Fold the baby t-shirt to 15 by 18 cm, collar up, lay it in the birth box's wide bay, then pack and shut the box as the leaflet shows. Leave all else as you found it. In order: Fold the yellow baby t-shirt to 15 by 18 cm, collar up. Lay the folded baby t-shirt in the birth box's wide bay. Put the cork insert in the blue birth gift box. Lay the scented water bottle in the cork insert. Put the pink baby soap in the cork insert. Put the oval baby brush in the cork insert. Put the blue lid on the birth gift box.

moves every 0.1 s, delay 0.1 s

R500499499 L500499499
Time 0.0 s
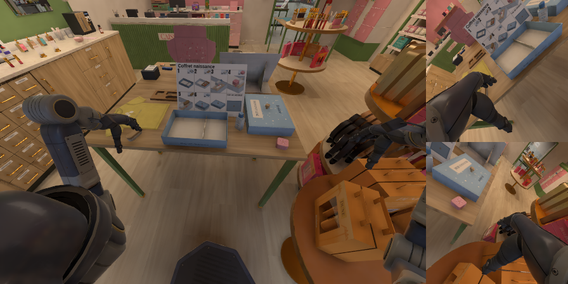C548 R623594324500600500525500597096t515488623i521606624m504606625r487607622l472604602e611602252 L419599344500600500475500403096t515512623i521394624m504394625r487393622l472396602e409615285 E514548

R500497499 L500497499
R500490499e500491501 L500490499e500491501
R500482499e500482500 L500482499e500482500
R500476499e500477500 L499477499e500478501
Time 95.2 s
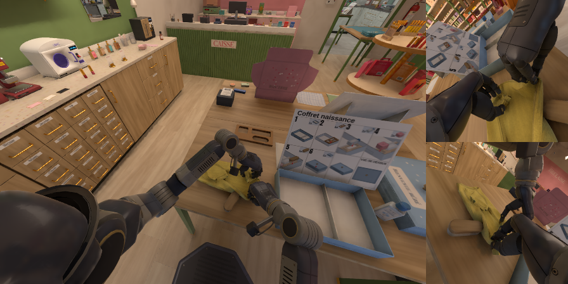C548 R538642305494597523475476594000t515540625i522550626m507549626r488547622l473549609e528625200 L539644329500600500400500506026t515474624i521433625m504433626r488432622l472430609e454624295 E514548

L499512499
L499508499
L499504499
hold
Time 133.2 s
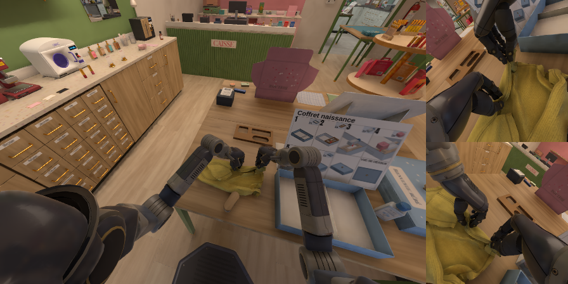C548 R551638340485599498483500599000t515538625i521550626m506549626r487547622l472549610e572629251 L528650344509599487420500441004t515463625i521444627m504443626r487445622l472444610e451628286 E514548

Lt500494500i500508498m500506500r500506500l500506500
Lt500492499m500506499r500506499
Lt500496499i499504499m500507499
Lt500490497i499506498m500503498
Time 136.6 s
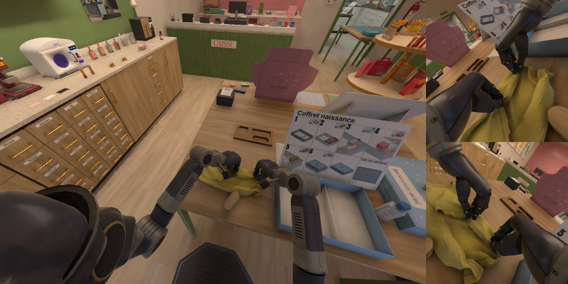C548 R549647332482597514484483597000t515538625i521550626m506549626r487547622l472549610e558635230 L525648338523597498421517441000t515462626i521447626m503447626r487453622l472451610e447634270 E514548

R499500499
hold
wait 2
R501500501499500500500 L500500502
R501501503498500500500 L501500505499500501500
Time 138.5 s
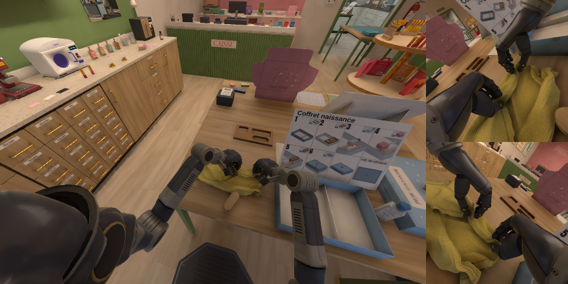C548 R550648333482598511484486598021t515529624i521565626m504564625r487566623l472568610e560635233 L525648341520598496420514441020t515471624i521436625m504435625r487434622l472434610e447633274 E514548

Rt500499500m500502500 Lt500501500i500498500m500499500
Lm500501500l500497500
Rt500502500i500501500m500501500r500498500l500498500 Lt500498500m500499500r500502500l500502500
Rt500507499i500498500m500499500r500496500l500497500 Lt500493499i500502500m500501500r500504500l500504500
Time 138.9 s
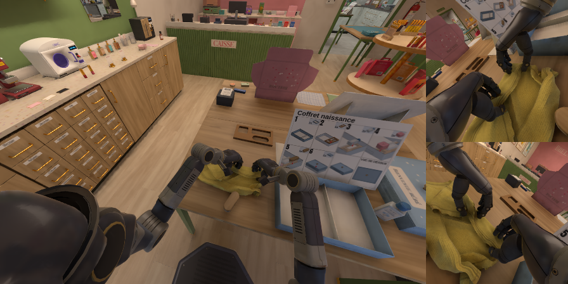C548 R550648333482598511484486598027t515526624i521568625m504568625r487567621l473569609e560635233 L525649341520598496420514441027t515474624i521432625m504432625r487432621l472430609e447633274 E514548

Rt501512497i500496499m500498499l500497500 Lt501489498i500505499m500502499l500504500
R500498499t501512497i500494499 L499498499t501489497m500503499
R500493499499500499500t500506498i500497499r500499500l500498500 L499493499499501501500t500494499r500502500l500502500
R500486499498500498500t500499500i500500501 L500486500499502502500t499509502i500497501m500499501r500496500l500496500
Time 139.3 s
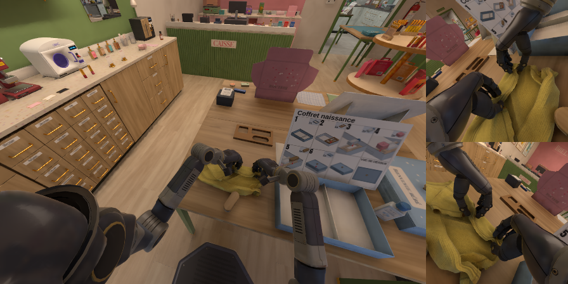C548 R550647333483598510484487598012t516538621i521563624m504566624r487564621l472566609e561635234 L525647341520598495420513442012t516463622i521437624m504434624r487436621l472435609e447632275 E514548

R499481499498500498500t499488503i500504501m500501501r500504500l500504500 L501481501499504504500i500496501
R498479498498499497500 L502480502499506505500
R498481496498498497500m500501501 L502482502499508504500
R499484493498497498500 L502484503500510504500
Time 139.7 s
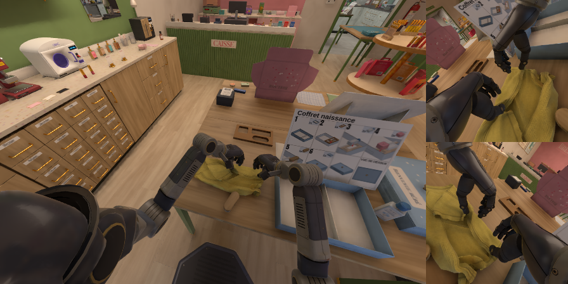C548 R549639332487599507482491598025t515527624i521567625m504567625r487567621l472569609e565633240 L525640342513599493415508449025t515473624i521433625m504433625r487432621l472430609e448629286 E514548

R499487490499497498500 L503486503500512504500
R499489488500496498500e506499501 L503487503500514504500
R500491485499495499500 L504489503500515503500
R500492484499495499500 L505491503501515502500
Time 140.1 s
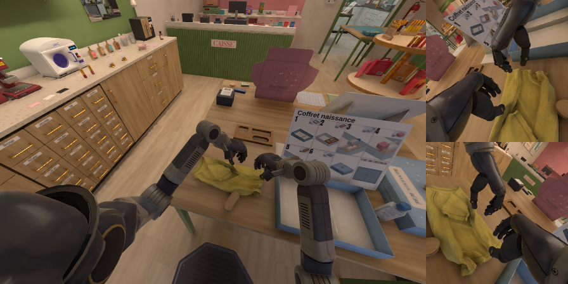C548 R549634327489599505476492597026t515526624i521567625m504567625r487568621l472570609e567633240 L527634343506599491406502467025t515473624i521433625m504433625r487432621l472430609e450623297 E514548

R499492484499495498500 L505492503501514502500
R498493483499494498500 L505493502501514502500
R498494482499494498500 L505493503502514501500
R498495482499494497500 L505494503502514500500
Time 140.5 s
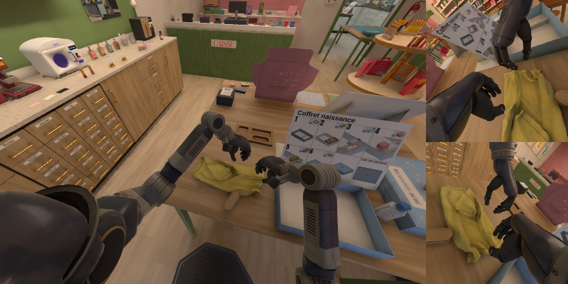C548 R549631320491600503468494594026t515526624i521567625m504567625r487568621l472570609e566633238 L529631345501600492401500489025t515473624i521433625m504433625r487432621l472430609e452617304 E514548

R499496482499494497500 L506494502502513500500
R500496481499494497500 L508495501503513500500
R499496479499494497500 L510496500503513500500
R498496478499494497500 L511496500503513500500
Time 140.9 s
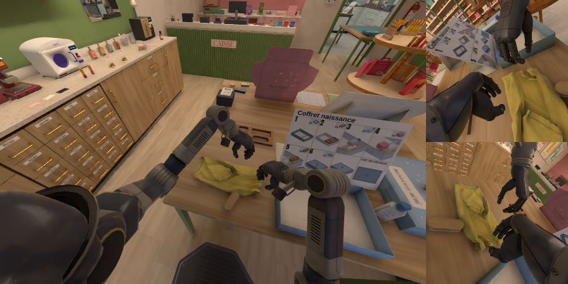C548 R549629312496600501459497591026t515526624i521567625m504567625r487568621l472570609e565634236 L533629346500600496400500509025t515473624i521433625m504433625r487432621l472430609e455612309 E514548

R498496480499494497500 L510497500503512499500
R498497483499494497500 L509498500502510499500
R498499486500496498500 L507498500501507499500
R499500489500497499500 L504499500501505500500
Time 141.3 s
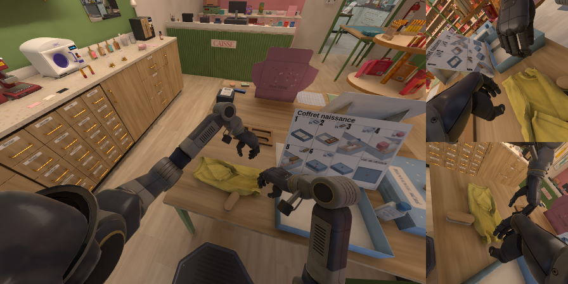C548 R548628305500600501452499588026t515526624i521567625m504567625r487568621l472570609e562635233 L537628347500600499403500524025t515473624i521433625m504433625r487432621l472430609e459608312 E514548

R500499494 L502499499
hold
R500500499
hold
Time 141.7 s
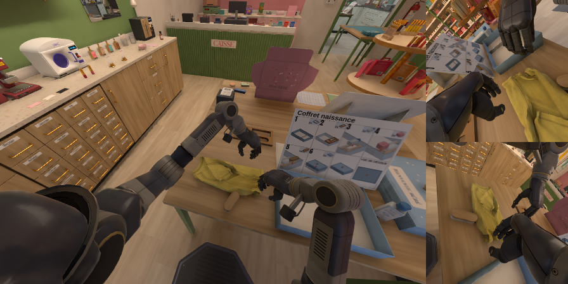C548 R548628303500600500450500587026t515526624i521567625m504567625r487568621l472570609e561635232 L537628347500600499404500527025t515473624i521433625m504433625r487432621l472430609e460608312 E514548

Rt500496500i500504500m500504500r500504500l500504500
R499499500500497499500 L503500498
R498500501500494499500 L508502496
R498502503501491499500 L513504494499500500500e506496502
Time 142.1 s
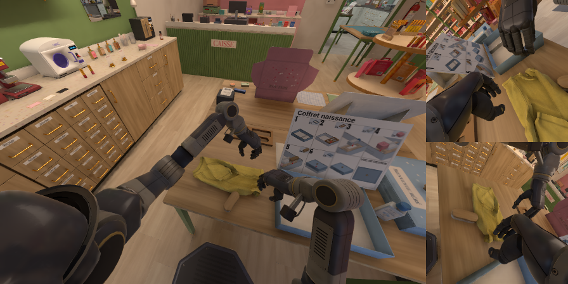C548 R548628304501600500446500584033t515523624i521571625m504571625r487571621l472573609e563635233 L539629346500600499404500526025t515473624i521433625m504433625r487432621l472430609e461607312 E514548

R499503505501489499500 L517506492
R499504506501487499500 L518508491499500500500
R499505506501486499500 L516510491
R499507506501487498500 L515511492499500500500
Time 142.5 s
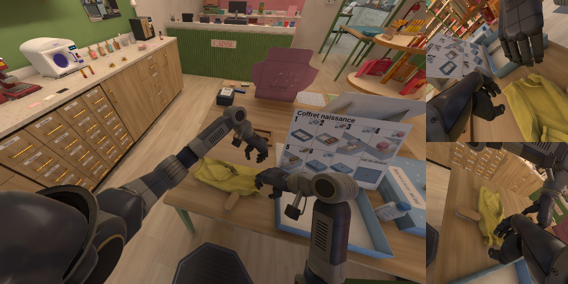C548 R548630306502600502431500573034t515522624i521571625m504571625r487571621l472574609e565634236 L546633343499600497404500526025t515473624i521433625m504433625r487432621l472430609e464607312 E514548

R498508506502487499500 L515512492498500500500
R498510507502486499500 L514513493
R499512507501487499500 L514514493499500500500
R498515506501488499500 L512515493
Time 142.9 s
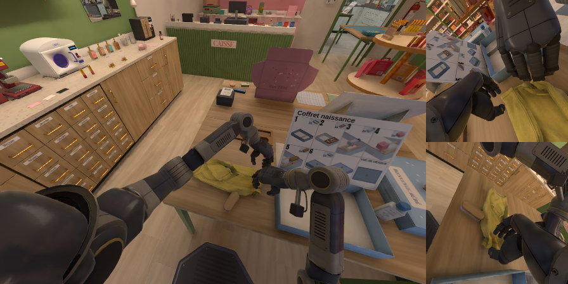C548 R548635310504600504418500557034t515522624i521571625m504571625r487571621l472574609e568633238 L553639340499600495404500526025t515473624i521433625m504433625r487432621l472430609e469607310 E514548

R498517505501490500500 L509514494499500500500
R498514503501493500500 L506511495
R499510502501495500500 L504507496
R500505501
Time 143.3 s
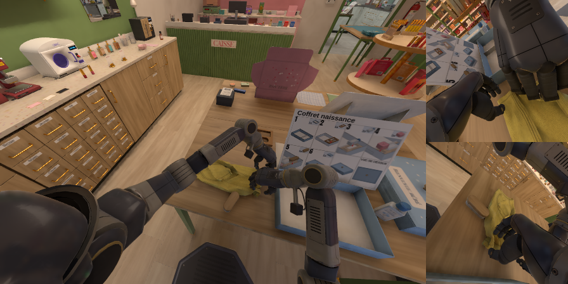C548 R547641312503600506412500547034t515522624i521571625m504571625r487571621l472574609e567633237 L557644338499600494404500526025t515473624i521433625m504433625r487432621l472430609e471608309 E514548

R500501500500499500500
L499499499
hold
R499500499 L499500499
R498502499 L499501499
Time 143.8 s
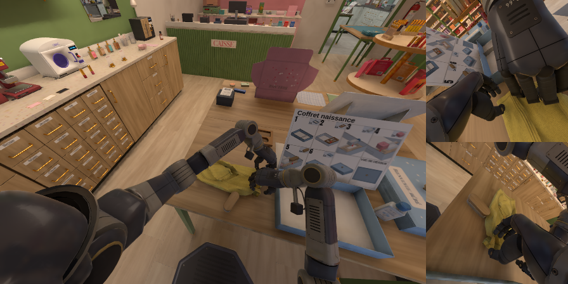C548 R547642312503600506411500546034t515522624i521571625m504571625r487571621l472574609e567633237 L557644338499600494404500526025t515473624i521433625m504433625r487432621l472430609e470608309 E514548

R498505500 L499503499
R498509501 L499507499
R499512501500500499500 L499509499499501500500
R499512501 L499509499
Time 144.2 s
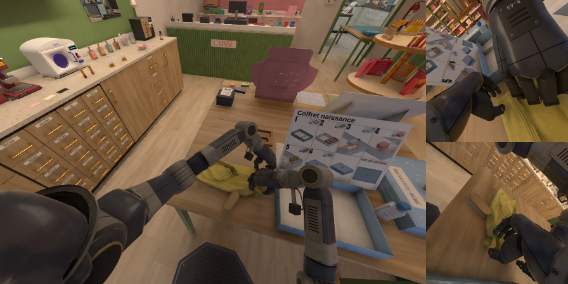C548 R547645313503600506411500546034t515522624i521571625m504571625r487571621l472574609e566634236 L556647338499600494404500527025t515473624i521433625m504433625r487432621l472430609e471609308 E514548

R499511501 L499507499
R499509501 L498505499
R499506500501500500500 L498504499
R499503500
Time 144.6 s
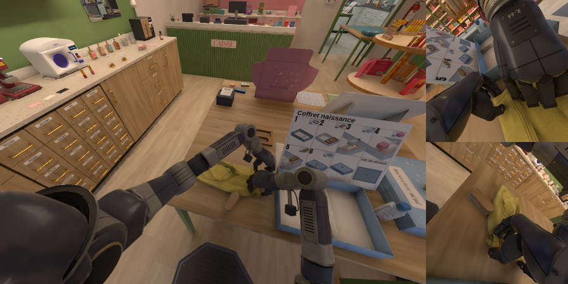C548 R547650313504600506411501546034t515522624i521571625m504571625r487571621l472574609e564634234 L556650337499600493404501527025t515473624i521433625m504433625r487432621l472430609e471609308 E514548

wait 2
R499500499
Ri500501501 L500500499t500501500
R499501499 L500501499
L499502499
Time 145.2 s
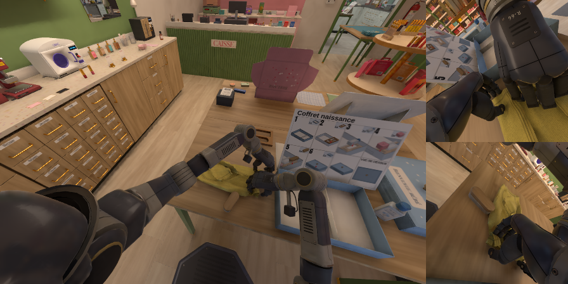C548 R547650313504600507411500546034t515522624i521571625m504571625r487571621l472574609e564634234 L556650337499600493404501527026t515474624i521433625m504433625r487432621l472430609e471610308 E514548

L499502499
R500501500
Ri500501500 L499502499500500501500
hold
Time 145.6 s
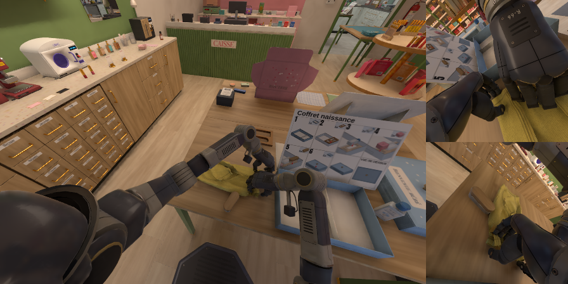C548 R547650314503600507411500546034t515522624i521571626m504571625r487571621l472574609e564634234 L556651338498600493404500527026t515474624i521433625m504433625r487432621l472430609e471609308 E514548

hold
Rt500505500i500495500m500495500r500495500l500494500 Lt500496500i500505500m500505500r500505500l500505500
hold
Rt500505500i500494500m500495500r500495500 Li500505500m500505500l500505500
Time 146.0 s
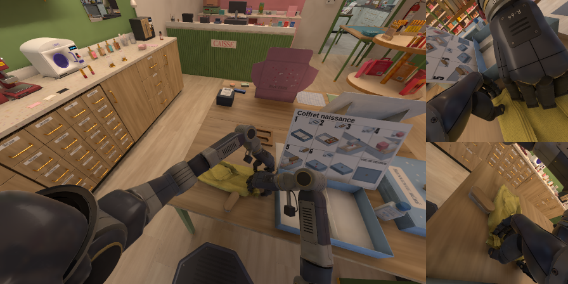C548 R547650314503600507411500546027t515526624i521568626m504567625r487568621l472569609e564634234 L556651338498600493404500527021t515472624i521436625m504436625r487436621l472434609e471609308 E514548

Rt500504500i500494500m500495500r500495500l500495500 Lt500496500i500505500m500505500r500505500l500505500
R500501499t500504500i500494500m500495500r500495500l500495500 Lt500496500i500505500m500505500l500505500
Rt500504500i500494500m500495500r500495500l500495500 Lt500496500i500506500m500505500r500505500l500505500
Rt500504500i500493500m500495500r500495500l500495500 Lt500495500i500506500m500505500r501505500l501505500
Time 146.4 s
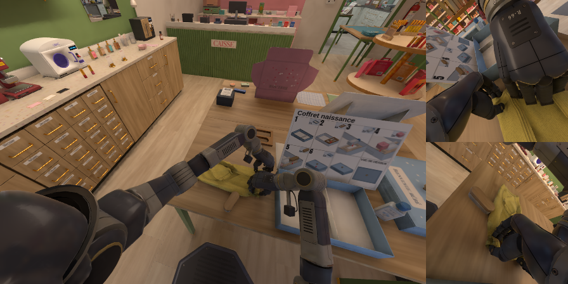C548 R547651314503600507411500546016t515530624i521562626m504562625r487562621l472563609e564634234 L556651338498600493404500527012t515469624i521442626m504442625r487441621l472440609e471609308 E514548

R500502499t500504500i500493500m500495500r500495500l500495500 Lt500495500i500506500m500505500r501505500l501505500
Rt500504500i500493499m500495500r500495500l500495500 Lt500494500i500507500m500506500r500505500l500505500
Rt500505500i500492499m500495500r500495500l501495500 Lt500493500i500507499m500506500r500505500l500505500
Rt500505500i500493499m500495500r500495500l501495500 Lt500497499i500507498m500506499r500505500l500505500
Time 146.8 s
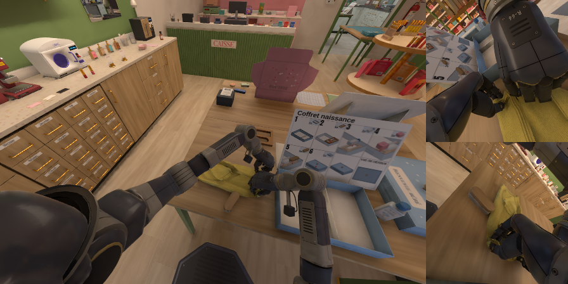C548 R547651314503600507411500546005t515535625i521554626m504555626r487556622l472557609e564634234 L556651338498600493404500527004t515467626i521448626m504448626r487447622l472446609e471609308 E514548

Rt500505500i500494499m500495500r500495500l500495500 Lt501491497m500503498r500506500l500505500
Rt500506500i500494499m500494500r500495500l500495500 Lt502476491i498511495m501506496
Rt500508499i500499499m500494499r500495500l500495500 Lt504464484i497517492m501509495
R500501499t500510497i499495498m500497498r501496500 Lt505461481i498520491m501510495
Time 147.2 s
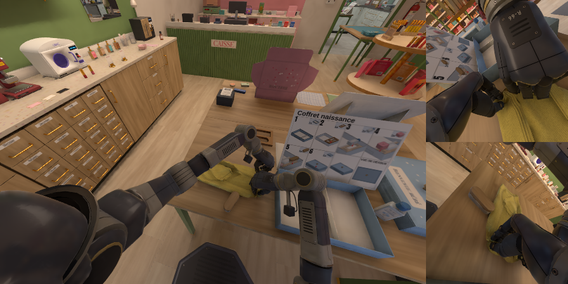C548 R547651314503600507411500546001t515535626i522551626m504551627r487550622l472551609e564634234 L556651338498600493404500527000t515464624i521451625m504450625r487453622l472451609e471609308 E514548

Rt502525491i498487495m501492496 Li498520490
R500501499t504537482i497480491m501489494
Rt505542478i497478489m501487493r500499500 Lt505463481i498520490m500510495
hold
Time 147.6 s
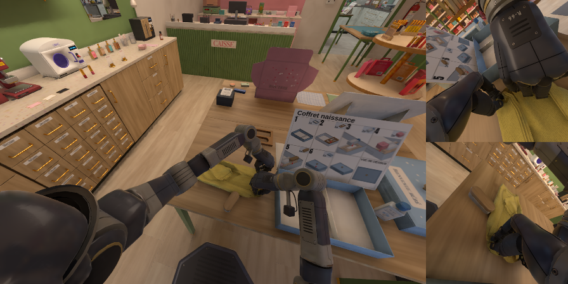C548 R547651314504600507411500546000t514539625i522550626m502548625r488547622l472549609e564634234 L556651338498600493404500527000t515463624i521450625m505450625r487453622l472451609e471609308 E514548

R500502499t506539479
hold
hold
R499501499
hold
L499502499
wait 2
R500499498 L500500500
R500497497 L500497500
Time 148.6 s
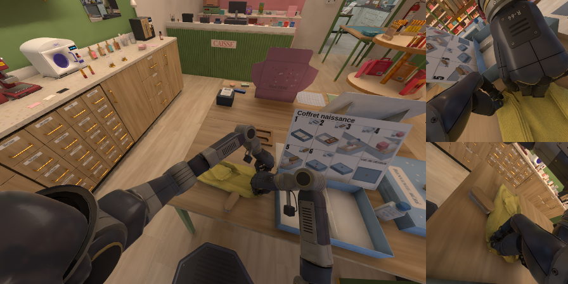C548 R547650314504600507411500546000t514540625i522551626m502548625r488547622l472549609e564634234 L556651338498600493404500527000t515462624i521450625m506450626r487453622l472451609e471609308 E514548

R499493497t506538480 L499493500m499511494
R498489496 L498489501500499499500
R497487496499499500500 L498488502
R496488496 L498488501500500499500t505464481
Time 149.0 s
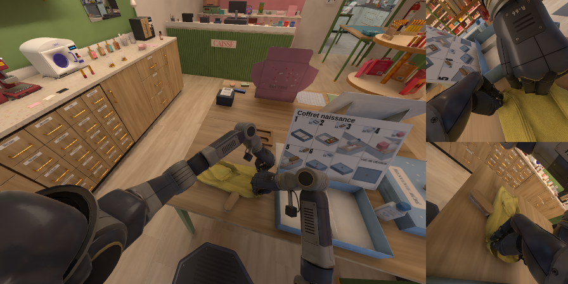C548 R546646312503600506411500546000t514541625i522551626m502549625r488547622l472549609e565634235 L556647338498600493404500526000t514461624i521450626m502452625r487453622l472451609e471609308 E514548

R496489497500499500500 L497487502500500498500
R495489497 L496488502500500498500
R495490497500499500500 L495489502499500498500
R494492498500498500500 L495491502499500498500
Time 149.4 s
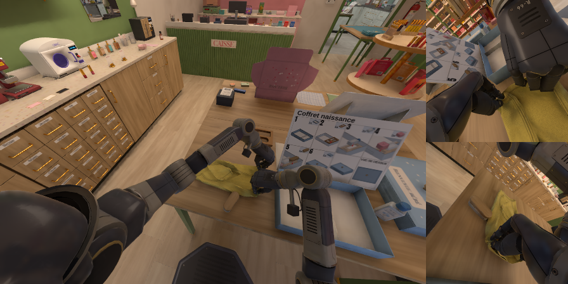C548 R544642311503600506410500544000t514541625i522551626m502549625r488547622l472549609e566634237 L555642339501600492404503527000t514461624i521450626m502452625r487453622l472451609e469608309 E514548

R495494499 L496493502500500498500
R496496499500499500500 L497496500
L498498499500500499500
hold
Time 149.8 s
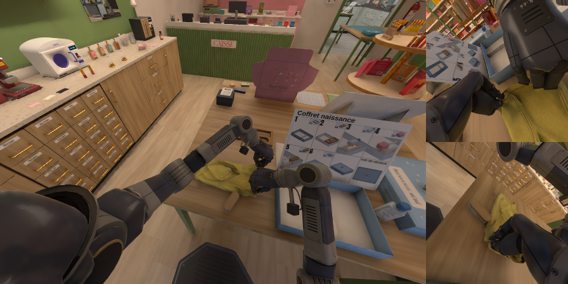C548 R543640311503600506410500543000t514541625i522551626m502549625r488547622l472549609e567633238 L554640340503600492404505527000t514461624i521450626m502452625r487453622l472451609e468609309 E514548

Li497522489
hold
Li497522489
Lm503510495
R499499499 L499499499t505464481
R498496499 L497496500
R496491501500499499500 L495491501499500499500
